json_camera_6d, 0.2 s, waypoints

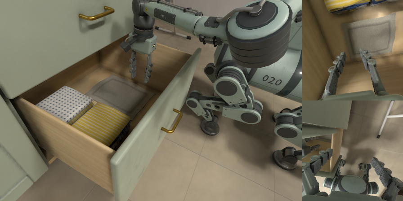R 41 -389 712, -10 72 68, 47 -57 67, 116. L -43 -98 678, -10 73 68, -88 -39 28, 46. Camera 545, 10 -72 -68
{"right": {"position": [0.041, -0.389, 0.712], "rotation": [-0.878, -0.386, 0.282, 0.467, -0.571, 0.675], "gripper": 0.116}, "left": {"position": [-0.043, -0.098, 0.678], "rotation": [-0.463, 0.569, -0.680, -0.880, -0.385, 0.277], "gripper": 0.046}}

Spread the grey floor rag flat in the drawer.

{"right": {"position": [0.041, -0.389, 0.712], "rotation": [-0.879, -0.386, 0.281, 0.467, -0.571, 0.675], "gripper": 0.116}, "left": {"position": [-0.043, -0.094, 0.682], "rotation": [-0.463, 0.569, -0.680, -0.880, -0.385, 0.277], "gripper": 0.046}}
